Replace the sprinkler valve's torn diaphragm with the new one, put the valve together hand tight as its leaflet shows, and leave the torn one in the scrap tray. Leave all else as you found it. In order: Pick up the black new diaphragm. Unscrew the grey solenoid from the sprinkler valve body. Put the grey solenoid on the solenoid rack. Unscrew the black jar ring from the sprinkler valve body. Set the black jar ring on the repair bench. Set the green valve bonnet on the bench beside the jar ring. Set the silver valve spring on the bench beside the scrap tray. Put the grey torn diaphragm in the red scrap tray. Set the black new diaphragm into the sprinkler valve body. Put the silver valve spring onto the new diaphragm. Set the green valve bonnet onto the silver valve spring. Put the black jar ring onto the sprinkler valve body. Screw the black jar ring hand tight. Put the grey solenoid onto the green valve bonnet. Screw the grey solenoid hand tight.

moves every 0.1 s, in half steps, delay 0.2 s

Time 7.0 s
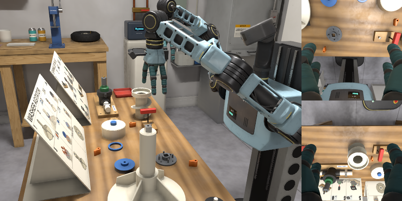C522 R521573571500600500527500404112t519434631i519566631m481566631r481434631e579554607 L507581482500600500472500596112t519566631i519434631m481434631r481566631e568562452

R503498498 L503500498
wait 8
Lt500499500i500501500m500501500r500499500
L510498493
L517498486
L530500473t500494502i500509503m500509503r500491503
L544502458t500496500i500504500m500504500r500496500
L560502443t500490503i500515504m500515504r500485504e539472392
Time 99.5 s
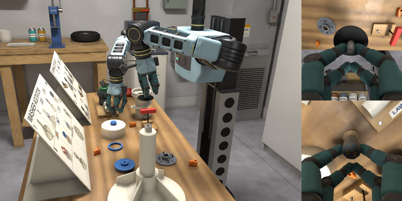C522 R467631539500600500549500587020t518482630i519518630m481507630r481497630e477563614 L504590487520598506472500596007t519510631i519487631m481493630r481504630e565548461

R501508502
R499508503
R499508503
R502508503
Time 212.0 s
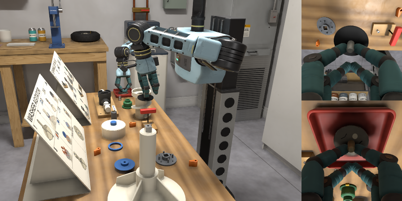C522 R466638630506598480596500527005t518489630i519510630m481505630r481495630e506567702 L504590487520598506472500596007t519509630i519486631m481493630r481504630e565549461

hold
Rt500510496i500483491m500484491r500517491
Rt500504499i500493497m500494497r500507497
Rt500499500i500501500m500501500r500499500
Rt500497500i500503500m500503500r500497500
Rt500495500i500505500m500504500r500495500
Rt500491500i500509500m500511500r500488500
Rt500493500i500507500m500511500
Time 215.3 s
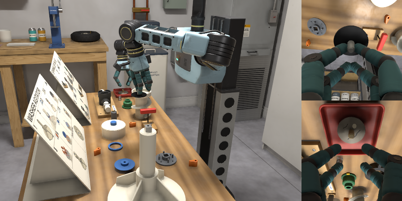C522 R466628629506598480596500527032t518476631i519524631m481523631r481476631e507566702 L496590498520598507462501593007t519510631i519487631m481493630r481504630e557545463

L445506583501452502500t500488494i500518491m500517491r500483490
L443506581501452502500t500487494i500520490m500519490r500481489
L443506581501452502500i500521489m500520489r500480488
L445508583501454502500
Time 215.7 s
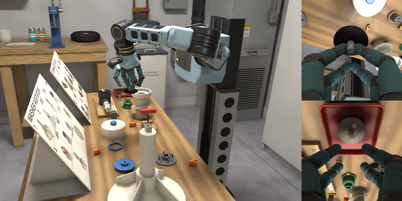C522 R466628630506598480596500527032t518476631i519524631m481523631r481476631e507566702 L486591514517598513436501577006t519509630i519487630m481493630r481504630e543540470

L446510584501454504500e442482543
L446512584501454504500
L446512584501452502500
L447512583501452502500
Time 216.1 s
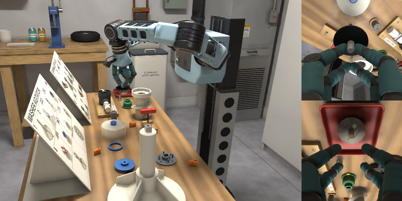C522 R466628630506598480596500527032t518476631i519524631m481523631r481476631e507566702 L477593526513598516420501560005t519509630i519488630m481493630r481504630e536538475

L450512584501454502500
L450516584502454503500
L450518587502454503500e451494564
L451520585501452502500
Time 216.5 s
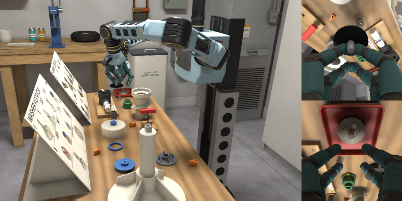C522 R466628630506598480596500527032t518476631i519524631m481523631r481476631e507565702 L467595542508598519406501534005t519509630i519488630m481493630r481504630e524536487

L453520584501452502500
L455522583499452503500
L455522580501454504500
L455522580501454504500
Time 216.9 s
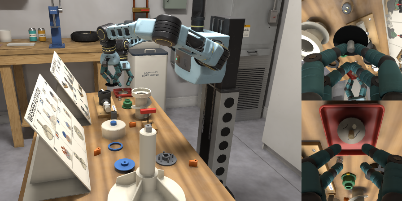C522 R466628630506598479596500527032t518476631i519524631m481523631r481476631e507566702 L458599557502598520400501507005t519509630i519488630m481493630r481504630e516536498

L455522580502454503500
L460524580501460502500
L464528579501468502500
L467536577501478502500
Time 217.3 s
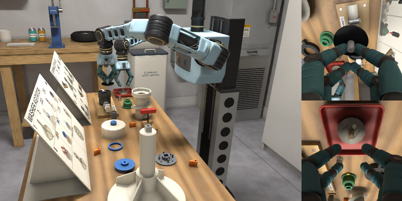C522 R466628630506598480596500527032t518476631i519524631m481523631r481476631e507566702 L452603570497598520401500484005t519509630i519488630m481493630r481504630e512537508

L471542572
L477540563
L481534551
L488526537
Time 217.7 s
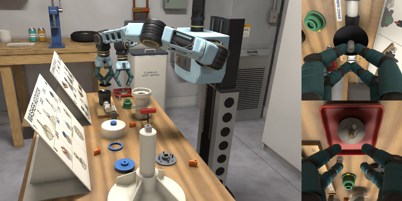C522 R466628630506598479596500527032t518476631i519524631m481523631r481476631e507566702 L446609583495598519404501472005t519509630i519488630m481493630r481504630e507542521

L493518522
L498508511
Lt500491496i500514494m500514493r500487493
L502500499t500495498i500508497m500508496r500492496
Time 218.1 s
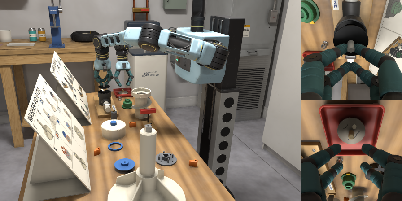C522 R466628630506598479596500527032t518476631i519524631m481523631r481476631e507566702 L443614589495598520404500472005t519509630i519488630m481493630r481504630e505547530

hold
hold
hold
hold
L503498498
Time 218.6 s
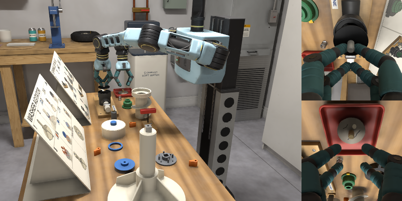C522 R466628630506598479596500527032t518476631i519524631m481523631r481476631e507566702 L443614589494598520404500472007t519510630i519487630m481492630r481504630e505547530

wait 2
L505500497
L505504497
L505508497
L504510499
L504512499
L503512498
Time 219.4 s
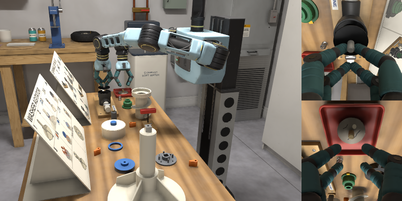C522 R466628630506598479596500527032t518476631i519524631m481523631r481476631e507566702 L444615589494598520404500472007t519510630i519487630m481492630r481504630e505548529

L503514498
L503512498
L503512498
L503510498
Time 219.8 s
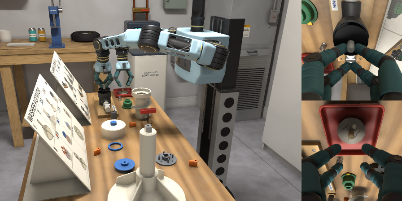C522 R466628630506598479596500527032t518476631i519524631m481523631r481476631e507566702 L444617589494598520404500472007t519510630i519487630m481492630r481504630e504548529

L503508498
L503506498
L503504498
L503504498
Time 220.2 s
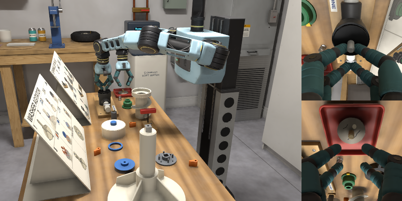C522 R466628630506598479596500527032t518476631i519524631m481523631r481476631e507566702 L444619589494598520404500472007t519510630i519487630m481492630r481504630e504549529

L503504498
L504504499
L503506501
L502506499
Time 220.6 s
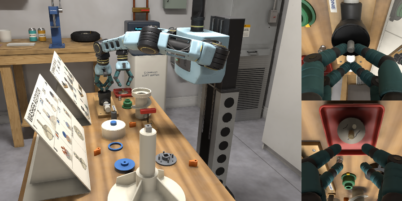C522 R466628630506598479596500527032t518476631i519524631m481523631r481476631e507566702 L444620589494598520404500472007t519510630i519487630m481492630r481504630e504550529

L503506498
L502504496
L503498498t500492496i499512495m500512494r500488494
hold
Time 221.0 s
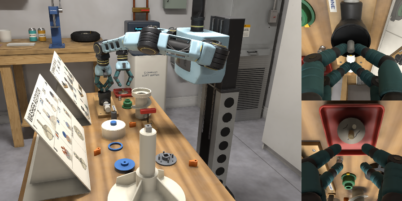C522 R466628630506598479596500527032t518476631i519524631m481523631r481476631e507566702 L444621589494598520404500472007t518510630i519487630m481492630r481504630e504550530

hold
Lt500492497
hold
hold
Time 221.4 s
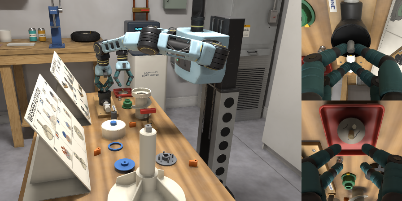C522 R466628630506598479596500527032t518476631i519524631m481523631r481476631e507566702 L444621589494598520404500472006t518510630i519487630m481493630r481504630e504550530

L502498496t500490496i499515494m500515493r500485492
L501498497t500488495i499517492m500517491r500483491
L502498499t500487494i499520491m500519490r500481489
L502500499i499521490m500520489r500480488
L502502499t500490496i499516493m500515492r500485492
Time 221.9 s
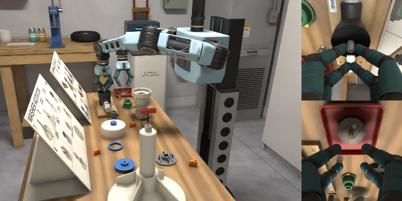C522 R466628630506598479596500527032t518476631i519524631m481523631r481476631e507566702 L444621589494598520404500472005t518509630i519487630m481493630r481503630e504550530

Lt500495498i499509497m500509496r500492496
L503504501i499510497r500491496
Lt500493497i499513495m500512495r500489494
L503506498t500491496i499515493m500514493r500486492
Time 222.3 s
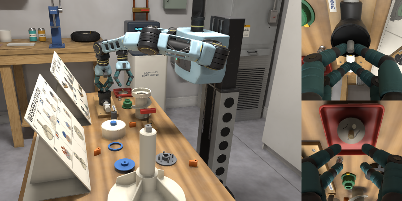C522 R466628630506598479596500527032t518476631i519524631m481523631r481476631e507566702 L443621589494598520404500472006t518509630i519486631m481493630r481504630e504551530

L503498498t501490495i499517492m500516491r500484491
Li499517493m500516492
Li499517493
Lt500490496i499517493
hold
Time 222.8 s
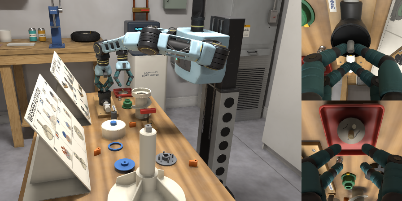C522 R466629630506598479596500527032t518476631i519524631m481523631r481476631e507566702 L444621590494598520404500472006t519509630i519487630m481493630r481504630e504550530

hold
L503496498504500502500t500494498i499510496m500510496r500491496
L503494498509500503500t500495498i499509497m500508496r500492496
L505492497513500506500i499509497
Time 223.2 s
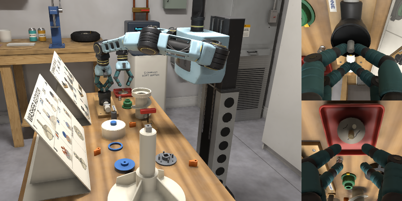C522 R466628630506598479596500527032t518476631i519524631m481523631r481476631e507566702 L444621589494598520404500472006t519509630i519487630m481493630r481504630e504550530

L505492497515500504500t500494498i499509497m500509496
Li499509496
hold
hold
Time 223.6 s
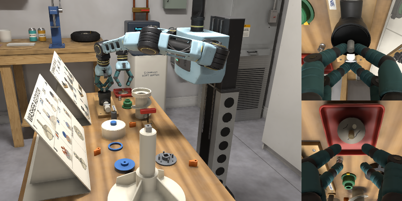C522 R466628630506598479596500527032t518476631i519524631m481523631r481476631e507566702 L444620589492596526404500472007t519510630i519487631m481492630r481504630e504549524

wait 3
L502500499
L502502499
L503504501
L503504501
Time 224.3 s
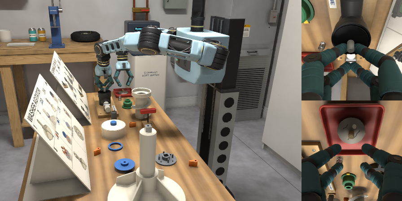C522 R466628630506598479596500527032t518476631i519524631m481523631r481476631e507566702 L444620589492596528404500472007t519509631i519487630m481492630r481504630e504550524

L502504499
L502504499
hold
L503504498
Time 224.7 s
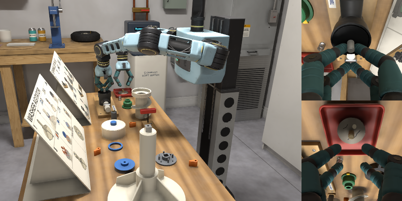C522 R466628630506598479596500527032t518476631i519524631m481523631r481476631e507566702 L444621590492596528404500472007t519510631i519487630m481492630r481504630e504550525

hold
L503504498
hold
hold
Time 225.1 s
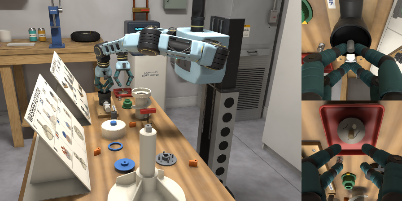C522 R466628630506598479596500527032t518476631i519524631m481523631r481476631e507566702 L444621589492596528404500472007t519509631i519487630m481492630r481504630e504551525

L502502499t500493497i499510496m500510495r500490495
L502504499t500492496i499512495m500512494r500488494
L502498499t500490496i499515494m500515493r500485493
L503498498t500490495i499517493m500516492r500484491
Li499517493
Li499517493
Li499517493
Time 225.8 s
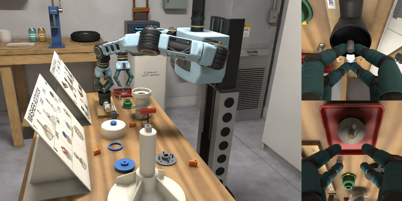C522 R466629630506598479596500527032t518476631i519524631m481523631r481476631e507566702 L444622589492596528404500472006t519509630i519487630m481493630r481503630e504551525

hold
Lt500491496i499515494m500515493r500486492
Lt500496498i500507497m500507497r500494497
Lt500501500i500499500m500499500r500501500
Lt500503500i500497500m500497500r500503500
Lt500504500i500496500m500495500r500504500
Lt500506500i500494500m500494500r500510500
Li500496500m500494500r500510500
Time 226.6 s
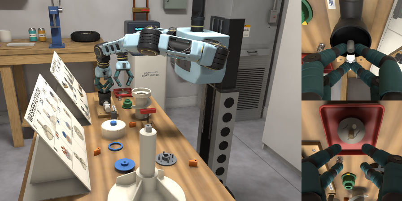C522 R466628630506598479596500527032t518476631i519524631m481523631r481476631e507566702 L444622589492596528404500472010t519511630i519485631m481490630r481506630e504551524

Lt500503501i500500501r500508501
Lt500503501i500500501m500495501r500507501
Lt500504501i500498501m500494501r500506501
L503498498t500504500i500497500r500505500
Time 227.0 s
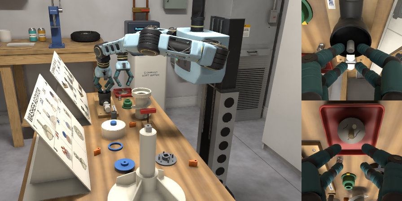C522 R466628630506598479596500527032t518476631i519524631m481523631r481476631e507566702 L444622589492596528404500472019t519517630i519481631m481485630r481515631e504551525

Lm500497500
Li500496500m500498500
L503492501t500501500i500498500r500502500
L503486501t500501500m500499500r500501500
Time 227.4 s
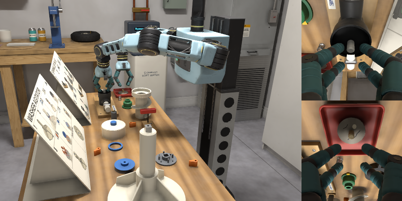C522 R466628630506598479596500527032t518476631i519524631m481523631r481476631e507566702 L444622589492596528404500472026t519521631i519479631m481479631r481521631e504550524

L503474501
L502462499
L502462499
hold
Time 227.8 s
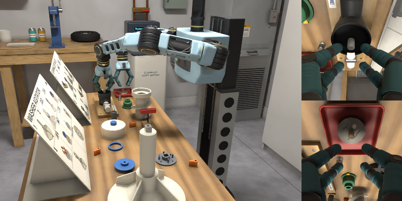C522 R466628630506598479596500527032t518476631i519524631m481523631r481476631e507566702 L444619590492596528404500472028t519522631i519477631m481478631r481522631e504549524

hold
hold
hold
L503492498r500501500
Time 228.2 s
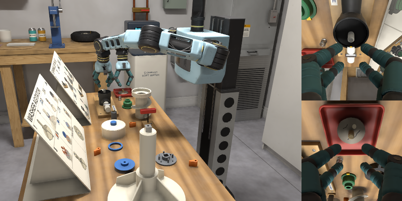C522 R466628630506598479596500527032t518476631i519524631m481523631r481476631e507566702 L444615590492596528404500472028t519522631i519477631m481478631r481522631e505548524

L506482494t500501500i500499500m500499500
L506462487
L509446474t500502500i500498500m500497500r500502500
L520438451499502498500t500502500m500498500
L533440427497504499500t500503500i500498500m500497500r500503500
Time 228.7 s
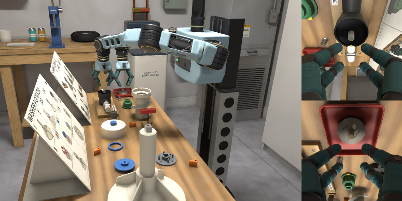C522 R466628630506598479596500527032t518476631i519524631m481523631r481476631e507566702 L444611588492596528404500471030t519523631i519477631m481478631r481523631e506545522

L544452408494506499500i500498500
L552462398492508498500t500503500i500497500m500497500r500503500
L559470393489510495500
L562474391489510495500t500503500i500497500m500497500r500503500
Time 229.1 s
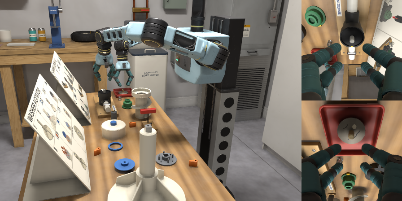C522 R466628630506598479596500527032t518476631i519524631m481523631r481476631e507566702 L449602577492596526404499473035t519526631i519475631m481475631r481525631e511538509

L564478390489510495500
L565480389489510495500t500502500i500497500m500497500r500503500e562476423
L568480390489510495500
L570478393489508495500t500503500i500497500m500497500r500503500
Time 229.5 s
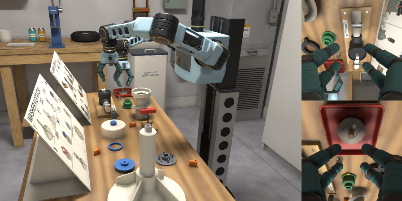C522 R466628630506598479596500527032t518476631i519524631m481523631r481476631e507566702 L458598558494598521402499479041t519529631i519472631m481472631r481528631e520533495

L573480396491508497500t500502500
L571484397489510498500t500503500i500497500m500497500r500503500
L573484396488510496500
L573484396488510496500t500503500i500497500m500497500r500503500
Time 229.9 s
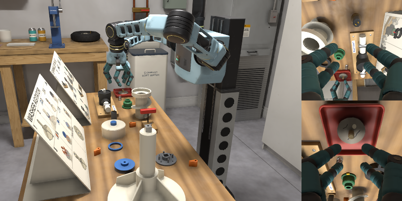C522 R466628630506598479596500527032t518476631i519524631m481523631r481476631e507566702 L470594540496599516401499483046t519531631i519469631m481469631r481531631e533531482

L573484396489508495500
L574486395491508497500t500503500i500497500m500497500r500503500e587518450
L575490400489510498500
L576492401488510496500t500503500i500497500m500497500r500503500
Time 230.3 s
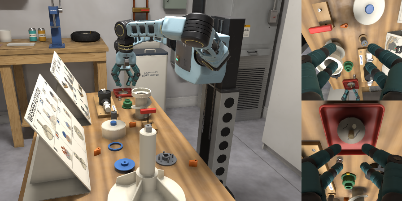C522 R466628630506598479596500527032t518476631i519524631m481523631r481476631e507566702 L481592522498599511401499489051t519534631i519467631m481467631r481533631e547534471

L575494404488510496500t500502500
L574496405488508496500t500502500i500497500m500497500r500503500
L566496415491508497500
L559496430492506498500
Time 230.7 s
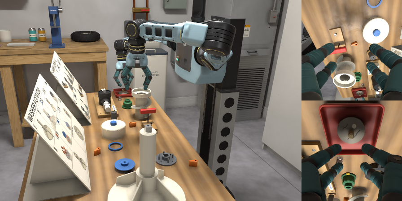C522 R467628630506598479596500527032t518476631i519524631m481523631r481476631e507566702 L492590508498600506400499493056t519537631i519464631m481464631r481536631e559538466

L543498450493504497500
L531498467
hold
hold
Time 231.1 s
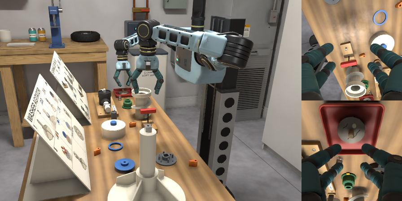C522 R467628629506598479596500527032t518476631i519524631m481523631r481476631e507566702 L502590494499600501400499497059t519538631i519462631m481462631r481537631e571548461

L503500498
hold
hold
hold
hold
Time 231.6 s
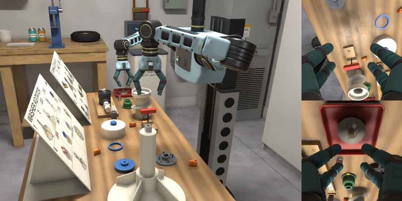C522 R466628629506598479596500527032t518476631i519524631m481523631r481476631e507566702 L504590492500600500400500497059t519538631i519462631m481462631r481538631e572549461

hold
L502500503
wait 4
R501498494
R501498487
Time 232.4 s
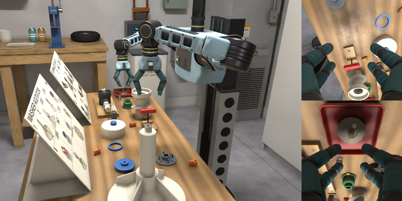C522 R466628629506598479596500527032t518476631i519524631m481523631r481476631e507566702 L504590493500600500400500497059t519538631i519462631m481462631r481538631e572549461

R499498474
R498498461
R494498441
R493498425
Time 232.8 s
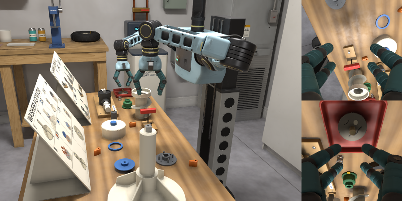C522 R466628626506598480596500527032t518476631i519524631m481523631r481476631e504566701 L504590493500600500400500497059t519538631i519462631m481462631r481538631e572549461

R494502415
R495508417
R495518431
R497528449
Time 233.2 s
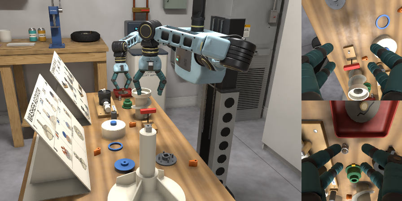C522 R464629613506598480596499527032t518476631i519524631m481523631r481476631e493567692 L504590493500600500400500497059t519538631i519462631m481462631r481538631e572549461

R499528467
R501520480 L501498502
R502510489
R502504496
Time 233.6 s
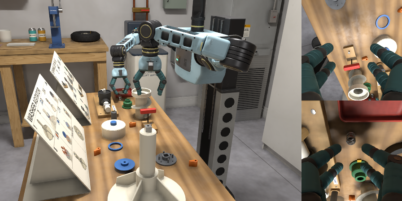C522 R464633606506598480596499527032t518476631i519524631m481523631r481476631e488568687 L504590493500600500400500497059t519538631i519462631m481462631r481538631e572549461

hold
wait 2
R499504506
R498510508
R498518511
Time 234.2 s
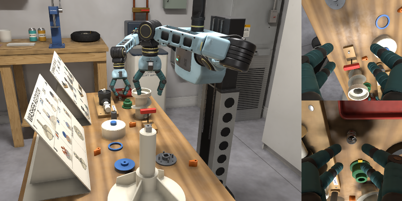C522 R464634605506598480596500527032t518476631i519524631m481523631r481476631e487569686 L503590493500600500400500497059t519538631i519462631m481462631r481538631e572548461

R500522507
R501524504
R501524502
R501520502
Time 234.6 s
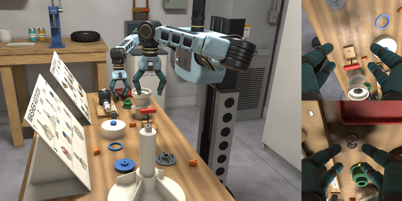C522 R463637606506598480596500527032t518476631i519524631m481523631r481476631e488570687 L503590493500600500400500497059t519538631i519462631m481462631r481538631e572548461

R501514502
R503508501
hold
hold
